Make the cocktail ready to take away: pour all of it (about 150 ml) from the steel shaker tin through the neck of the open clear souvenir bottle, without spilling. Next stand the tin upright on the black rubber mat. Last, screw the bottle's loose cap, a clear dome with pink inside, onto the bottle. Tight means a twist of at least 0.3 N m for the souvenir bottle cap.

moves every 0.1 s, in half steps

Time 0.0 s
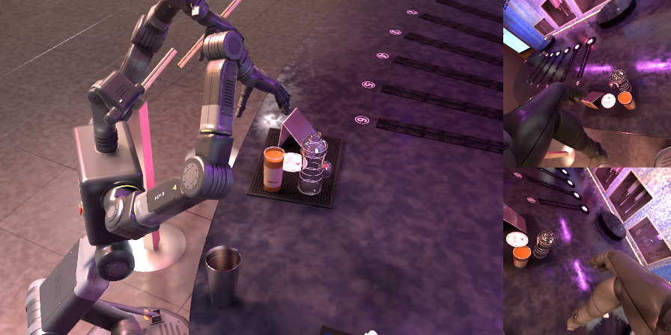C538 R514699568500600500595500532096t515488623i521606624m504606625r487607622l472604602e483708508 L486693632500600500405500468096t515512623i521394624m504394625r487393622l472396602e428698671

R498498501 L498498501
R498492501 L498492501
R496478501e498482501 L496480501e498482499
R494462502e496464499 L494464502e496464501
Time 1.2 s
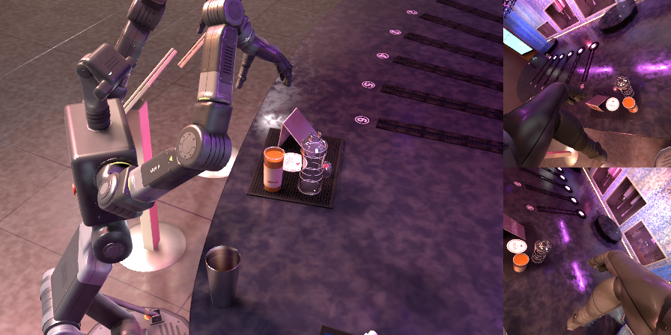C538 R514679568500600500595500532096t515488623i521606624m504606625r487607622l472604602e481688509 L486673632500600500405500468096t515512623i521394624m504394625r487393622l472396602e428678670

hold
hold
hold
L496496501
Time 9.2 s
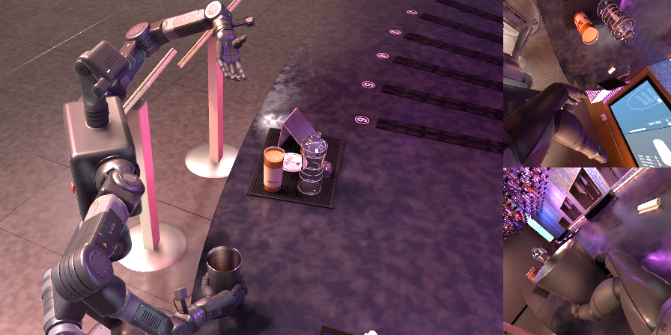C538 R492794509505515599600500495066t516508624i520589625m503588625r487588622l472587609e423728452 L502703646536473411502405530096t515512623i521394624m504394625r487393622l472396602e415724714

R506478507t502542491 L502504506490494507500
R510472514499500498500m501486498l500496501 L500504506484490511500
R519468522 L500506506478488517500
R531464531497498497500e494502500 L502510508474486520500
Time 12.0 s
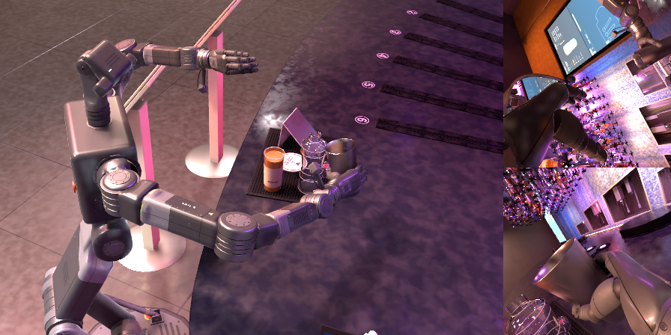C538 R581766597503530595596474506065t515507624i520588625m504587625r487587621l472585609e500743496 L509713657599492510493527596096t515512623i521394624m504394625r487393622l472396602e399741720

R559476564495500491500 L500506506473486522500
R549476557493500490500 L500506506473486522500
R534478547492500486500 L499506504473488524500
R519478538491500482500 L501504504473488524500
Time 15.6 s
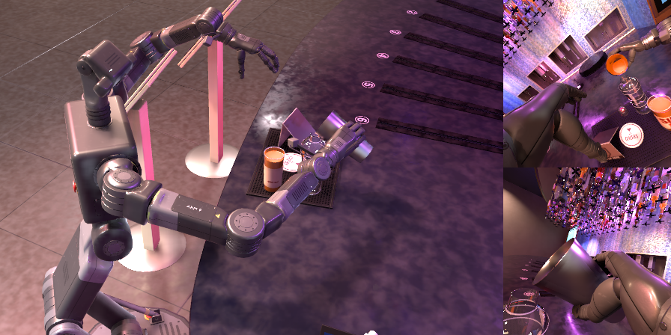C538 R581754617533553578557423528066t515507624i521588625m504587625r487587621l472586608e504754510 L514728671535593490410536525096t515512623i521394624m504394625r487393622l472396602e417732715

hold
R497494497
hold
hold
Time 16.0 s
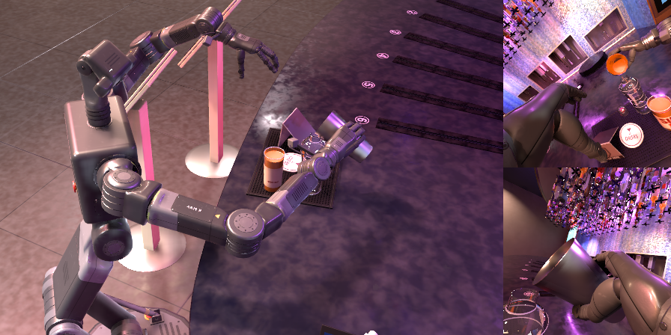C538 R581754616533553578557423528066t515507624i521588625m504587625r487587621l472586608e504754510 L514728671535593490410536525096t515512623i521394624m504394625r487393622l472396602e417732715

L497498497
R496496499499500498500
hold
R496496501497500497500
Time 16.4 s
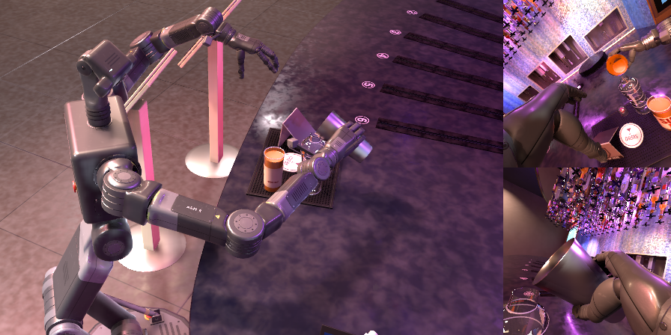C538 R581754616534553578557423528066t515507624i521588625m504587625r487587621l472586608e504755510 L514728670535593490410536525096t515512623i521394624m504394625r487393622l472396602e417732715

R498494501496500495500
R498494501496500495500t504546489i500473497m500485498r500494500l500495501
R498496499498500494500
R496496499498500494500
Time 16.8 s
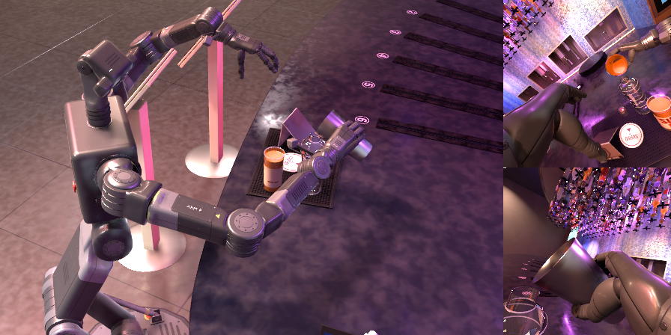C538 R581753617536553577554421530065t517507624i521588625m503587625r487587621l472584609e504754511 L514728670535593490410536525096t515512623i521394624m504394625r487393622l472396602e417732715

hold
R496494501497500497500
R498496501496500495500
hold
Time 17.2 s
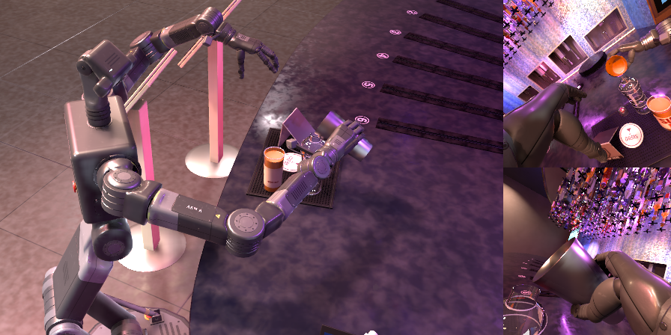C538 R581753617537554576552420531065t517507624i520588625m503587625r487586622l472584609e504755511 L514728670535593490410536525096t515512623i521394624m504394625r487393622l472396602e417732715

R498496499499500496500
hold
hold
hold
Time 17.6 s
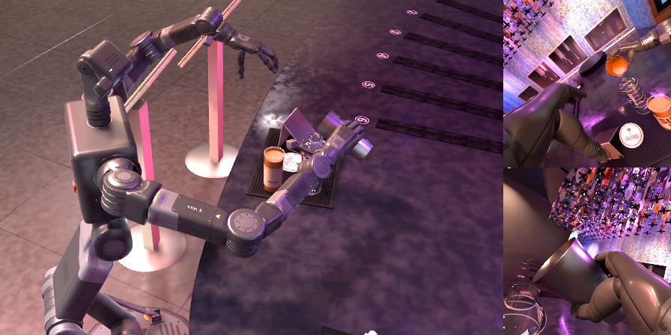C538 R582753617538553576551420531065t517507624i520588625m503587625r487586622l472584609e504755511 L514728670535593490410536525096t515512623i521394624m504394625r487393622l472396602e417732715

R495496497
hold
hold
hold
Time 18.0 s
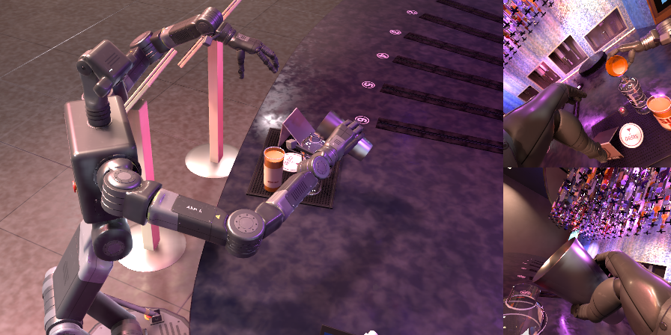C538 R581753617538553576551420531065t517507624i520588625m503587625r487586622l472584609e504755511 L514728670535593490410536525096t515512623i521394624m504394625r487393622l472396602e417732715

hold
hold
hold
hold
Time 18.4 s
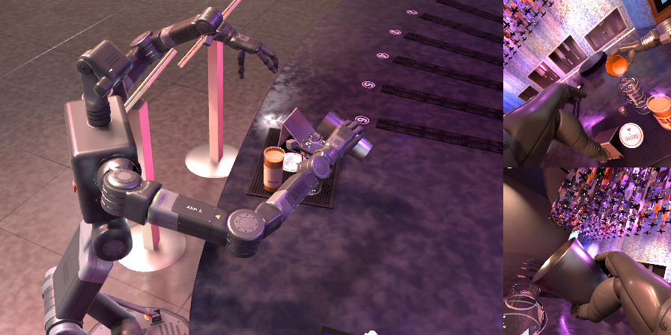C538 R581753617538553576551420531065t517507624i520588625m503587625r487586622l472584609e504755511 L514728670535593490410536525096t515512623i521394624m504394625r487393622l472396602e417732715

hold
R498494499499500498500
hold
R498494499497500497500
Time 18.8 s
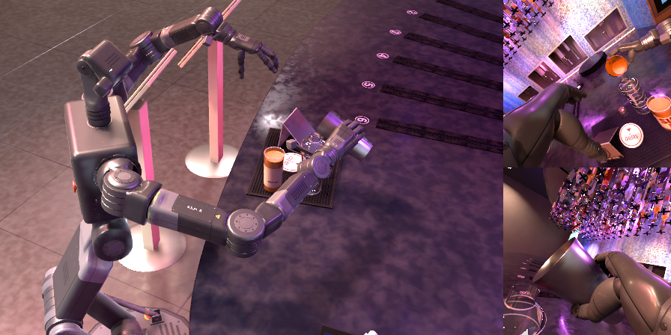C538 R581753617538553576550420532065t517507624i520588625m503587625r487586622l472584609e504755511 L514728670535593490410536525096t515512623i521394624m504394625r487393622l472396602e417732715

R496496499497500497500
R495494497499500496500
R495496497499500496500
R497496497499500496500
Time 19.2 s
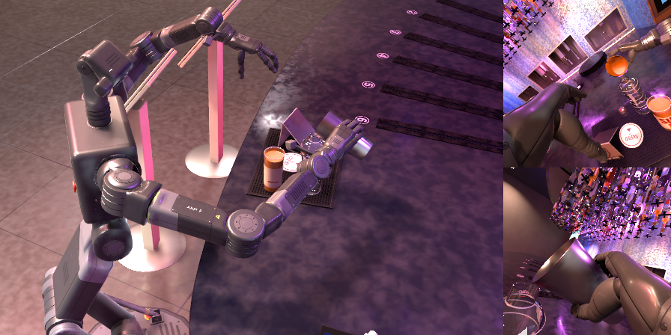C538 R581753617539554575548419533065t517507624i520588625m503587625r487586622l472584609e504755511 L514728670535593490410536525096t515512623i521394624m504394625r487393622l472396602e417732715

R498496499497500497500
R498496499
R498496499499498498500
R498496499499498498500
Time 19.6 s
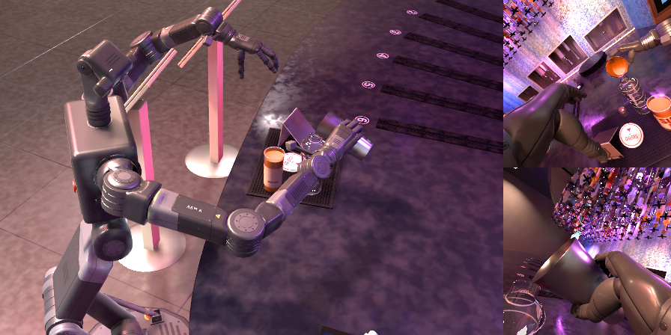C538 R581753617539554575547418534065t517507624i520588625m503587625r487586622l472584609e504755511 L514728670535593490410536525096t515512623i521394624m504394625r487393622l472396602e417732715

R497494497499500496500
hold
R495496497499500498500
hold
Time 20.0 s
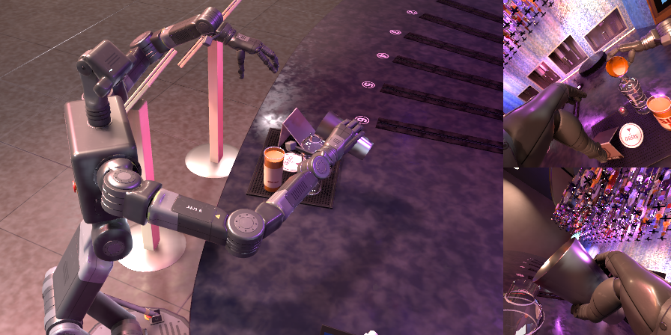C538 R581753617540553574546418534065t517507624i520588625m503587625r487586622l472584609e504755511 L514728670535593490410536525096t515512623i521394624m504394625r487393622l472396602e417732715

R498496499499500498500
R498496499
R498496499499500498500
R496494499
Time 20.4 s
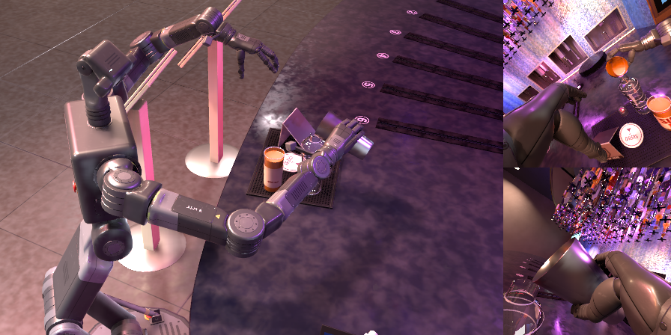C538 R582753617541553574545418534065t517507624i520588625m503587625r487586622l472584609e504755511 L514728670535593490410536525096t515512623i521394624m504394625r487393622l472396602e417732715

R496494499498500499500
hold
R497496497499500498500
R497496497
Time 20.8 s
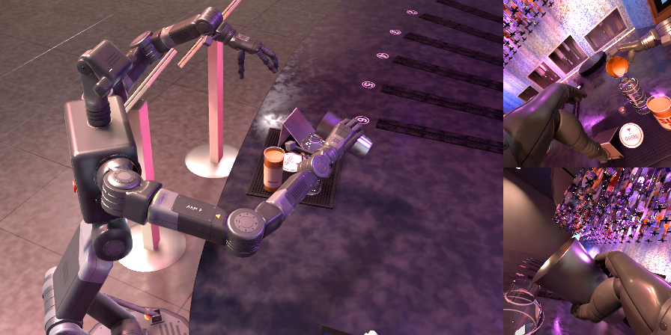C538 R581753617541553574544417535065t517507624i520588625m503587625r487586622l472584609e504755511 L514728670535593490410536525096t515512623i521394624m504394625r487393622l472396602e417732715

R497496497499500498500
R498494499
hold
hold
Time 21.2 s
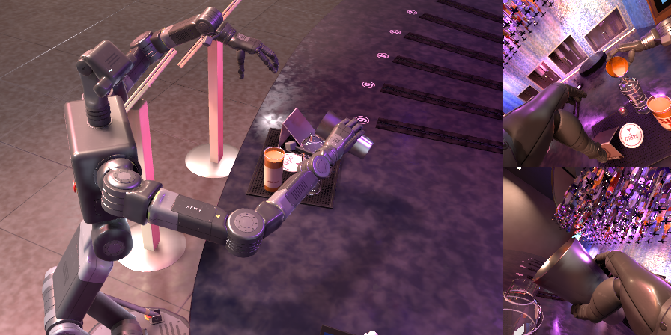C538 R582753617541553574544417535065t517507624i520588625m503587625r487586622l472584609e505755511 L514728670535593490410536525096t515512623i521394624m504394625r487393622l472396602e417732715

R496496499499500498500
hold
hold
hold
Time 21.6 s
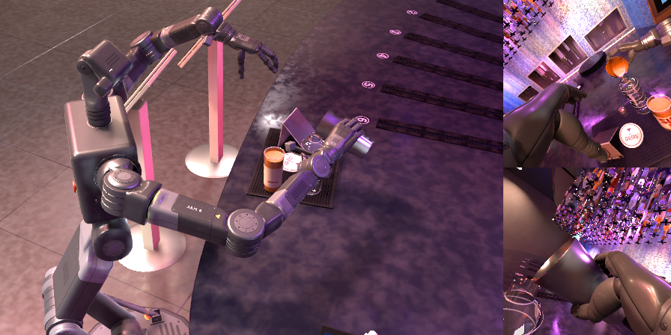C538 R581753617542553573543417535065t517507624i521588625m503587625r487586622l472584609e504755511 L514728670535593490410536525096t515512623i521394624m504394625r487393622l472396602e417732715

hold
R497494497499500498500
hold
hold
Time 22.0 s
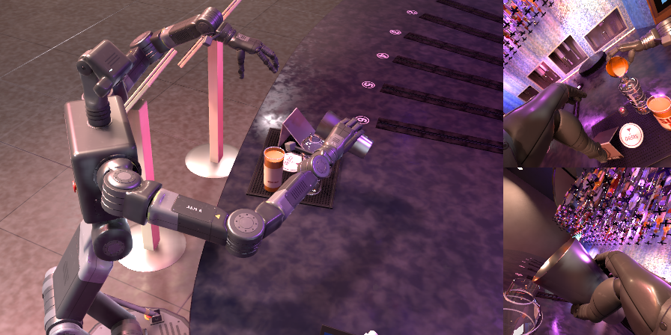C538 R581752617542553573543417536065t517507624i521588625m503587625r487586622l472584609e504755511 L514728670535593490410536525096t515512623i521394624m504394625r487393622l472396602e417732715

R496496499
hold
R496496499498500499500
hold
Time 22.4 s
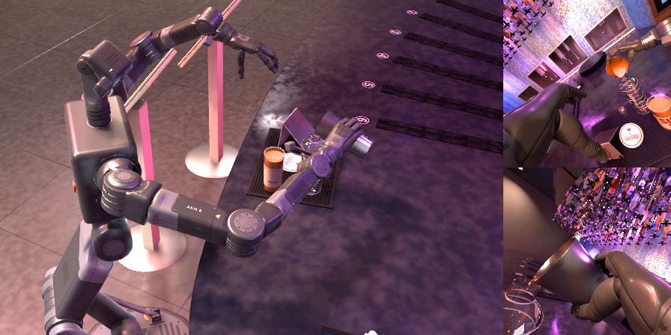C538 R581752617543554573542417536065t517507624i521588625m503587625r487586622l472584609e504755511 L514728670535593490410536525096t515512623i521394624m504394625r487393622l472396602e417732715

hold
hold
R498494499
R498494499499500498500
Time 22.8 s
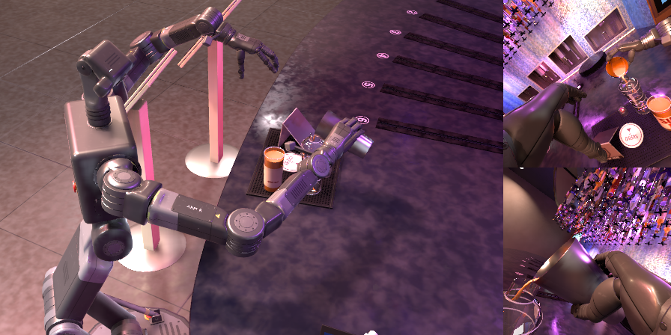C538 R581752617543554573542417536065t517507624i521588625m503587625r487586622l472584609e504754511 L514728670535593490410536525096t515512623i521394624m504394625r487393622l472396602e417732715

hold
hold
hold
R495494497
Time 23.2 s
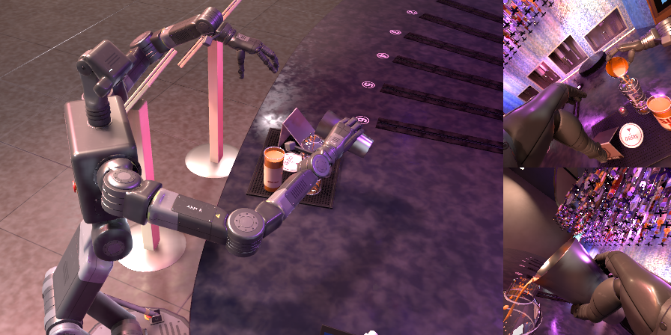C538 R581752617543554573542417537065t517507624i521588625m503587625r487586622l472584609e505754511 L514728670535593490410536525096t515512623i521394624m504394625r487393622l472396602e417732715

R495494497499500498500
hold
hold
R498496499
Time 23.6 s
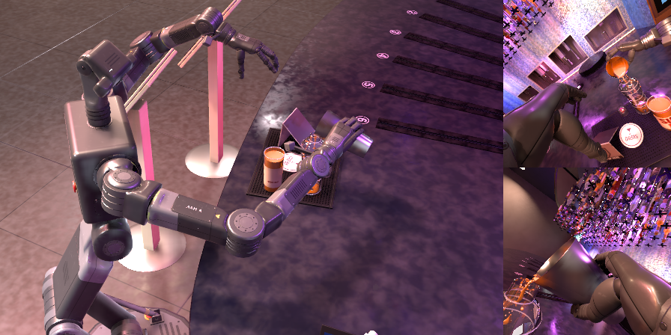C538 R581752617543553573541417537065t517507624i521588625m503587625r487586622l472584609e504754511 L514728670535593490410536525096t515512623i521394624m504394625r487393622l472396602e417732715

hold
R498496499499500498500
hold
R496496499
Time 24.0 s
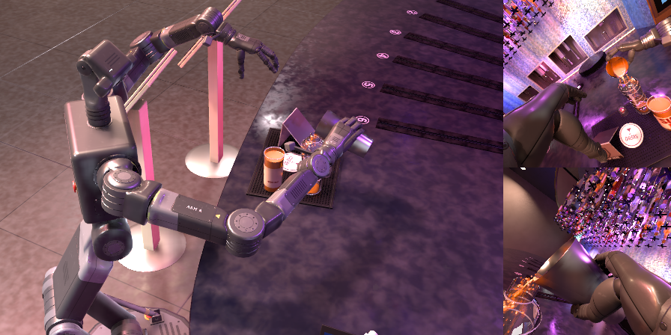C538 R581752617544553573541416537065t517507624i521588625m503587625r487586622l472584609e504755511 L514728670535593490410536525096t515512623i521394624m504394625r487393622l472396602e417732715

R496494499
hold
R497494497499500498500
hold
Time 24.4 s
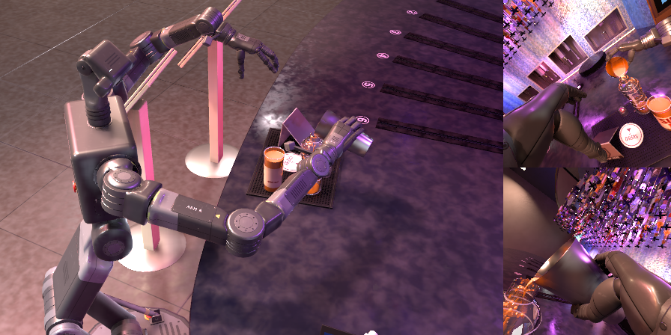C538 R581751617544553572540416537065t517507624i521588625m503587625r487586622l472584609e504755511 L514728670535593490410536525096t515512623i521394624m504394625r487393622l472396602e417732715

hold
hold
R496496499
R496496499498500499500
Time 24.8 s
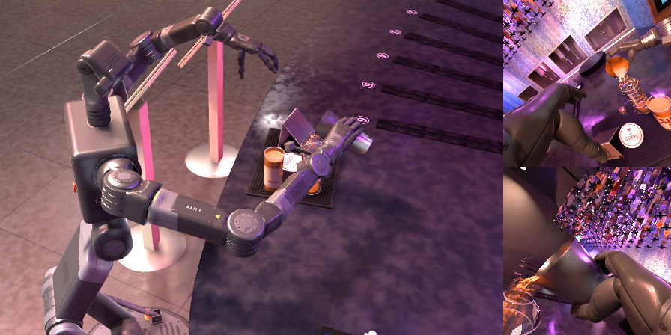C538 R581751617544553572540416537065t517507624i521588625m503587625r487586622l472584609e504755511 L514728670535593490410536525096t515512623i521394624m504394625r487393622l472396602e417732715

hold
hold
hold
hold
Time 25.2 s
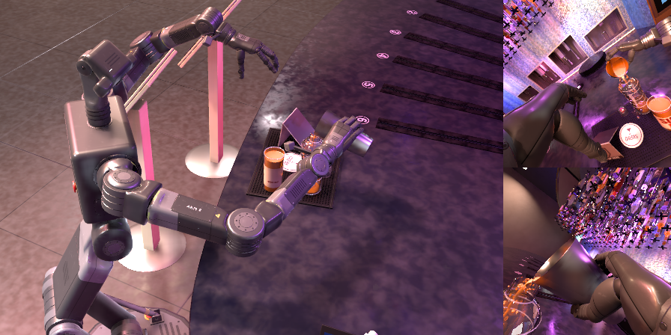C538 R581752617544554572540416538065t517507624i521588625m503587625r487586622l472584609e505754511 L514728670535593490410536525096t515512623i521394624m504394625r487393622l472396602e417732715

R498496499499500498500
hold
hold
hold
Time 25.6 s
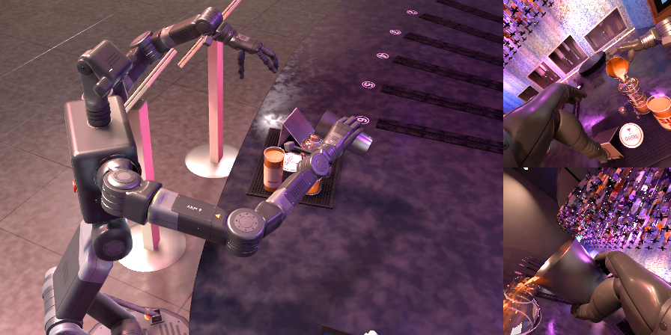C538 R581752617545553572539416538065t517507624i521588625m503587625r487586622l472584609e505754511 L514728670535593490410536525096t515512623i521394624m504394625r487393622l472396602e417732715

hold
R496494499499500498500
hold
hold
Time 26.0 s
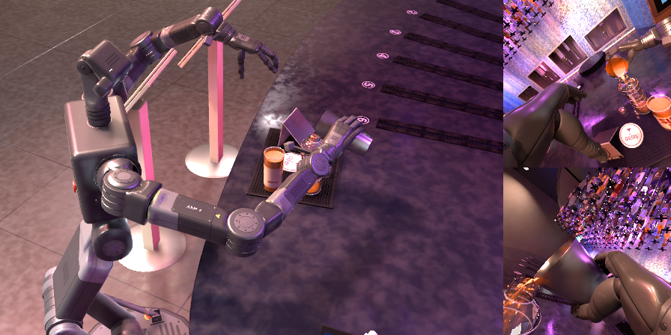C538 R581751617545553572538416538065t517507624i521588625m503587625r487586622l472584609e505754511 L514728670535593490410536525096t515512623i521394624m504394625r487393622l472396602e417732715

hold
hold
R498496499499500498500
hold
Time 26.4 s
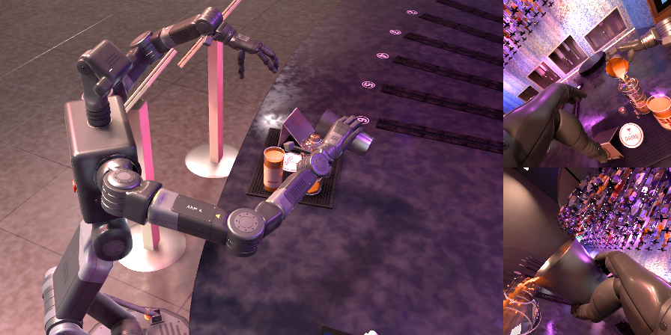C538 R581751617545553572538416539065t517507624i521588625m503587625r487586622l472584609e505754511 L514728670535593490410536525096t515512623i521394624m504394625r487393622l472396602e417732715

hold
hold
hold
hold
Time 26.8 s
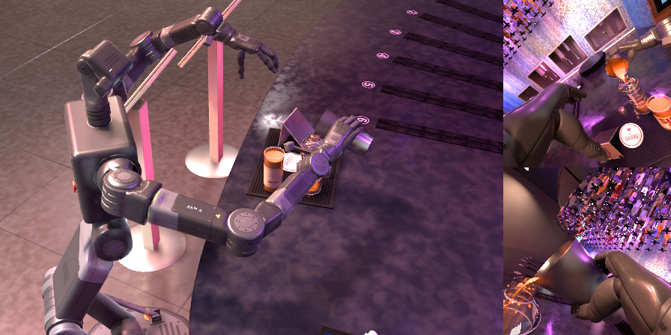C538 R581751617545553572538416539065t517507624i521588625m503587625r487586622l472584609e505755511 L514728670535593490410536525096t515512623i521394624m504394625r487393622l472396602e417732715

R495494497499500498500
hold
hold
hold
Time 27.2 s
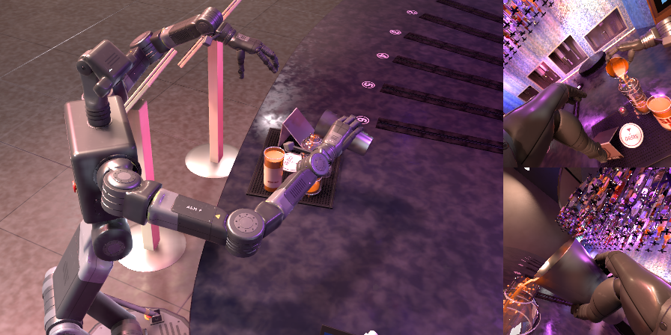C538 R581751617546553571537416539065t517507624i521588625m503587625r487586622l472584609e504755511 L514728670535593490410536525096t515512623i521394624m504394625r487393622l472396602e417732715

hold
R498496499498500499500
hold
R498494499499500498500
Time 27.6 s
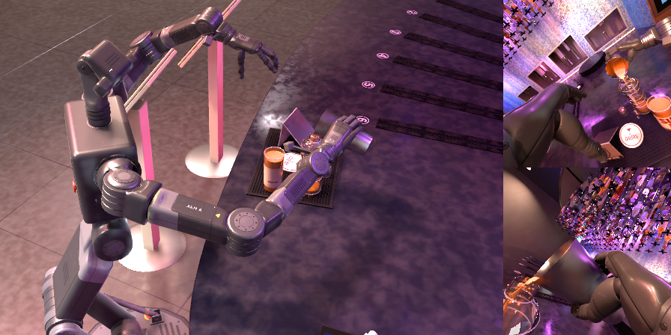C538 R581751617546553571537416540065t517507624i521588625m503587625r487586622l472584609e505754511 L514728670535593490410536525096t515512623i521394624m504394625r487393622l472396602e417732715

hold
hold
hold
hold
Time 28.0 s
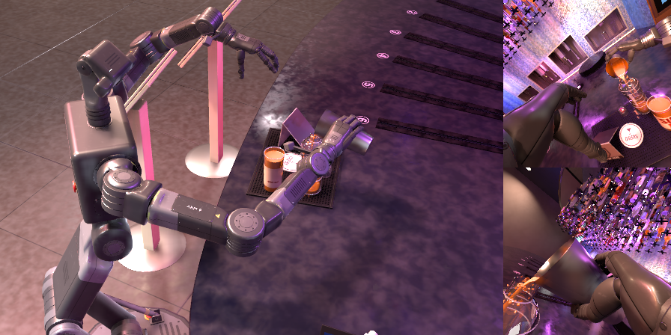C538 R581751617546553571536416539065t517507624i521588625m503587625r487586622l472584609e505754511 L514728670535593490410536525096t515512623i521394624m504394625r487393622l472396602e417732715

R496496499499500498500
hold
hold
hold
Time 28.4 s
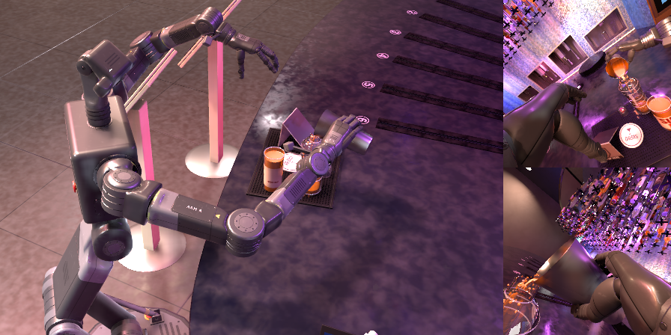C538 R581751617547553571536415539065t517507624i521588625m503587625r487586622l472584609e505755511 L514728670535593490410536525096t515512623i521394624m504394625r487393622l472396602e417732715

R497494497
R497494497499500498500
hold
hold
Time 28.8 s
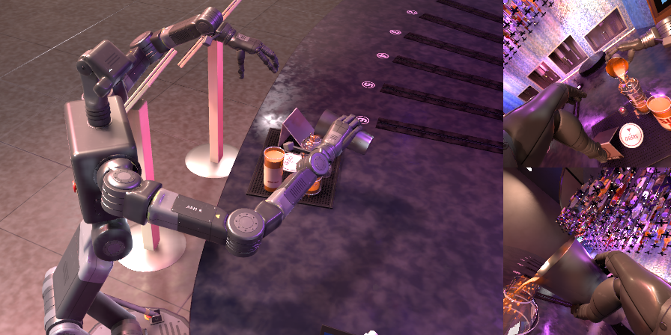C538 R581750617547553571535415540065t517507624i521588625m503587625r487586622l472584609e504754511 L514728670535593490410536525096t515512623i521394624m504394625r487393622l472396602e417732715

R496496499
R496496499498500499500
hold
hold
